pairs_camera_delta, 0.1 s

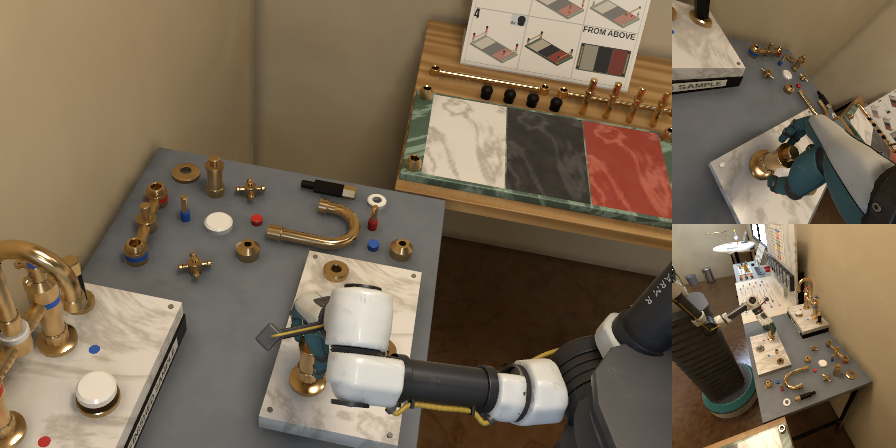R -34 181 1023, -8 73 68, -31 -67 68, 52, tips 15 14 124, 24 81 125, 6 80 125, -10 42 61, -22 40 55. Base. Camera 938, 8 -72 -69

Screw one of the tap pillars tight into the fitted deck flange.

position x=+0 y=-1 z=+0 rotation rx=+2.2 ry=-19.6 rz=-18.0 grip=-4 thumb thumb_x=+0 thumb_y=+2 thumb_z=+0 index index_x=-1 index_y=-1 index_z=+0 middle middle_x=+1 middle_y=-1 middle_z=+0 ring ring_x=+0 ring_y=-2 ring_z=+5 little little_x=+1 little_y=-1 little_z=+4 | base forward=+0 left=+0 turn_left=+0.0
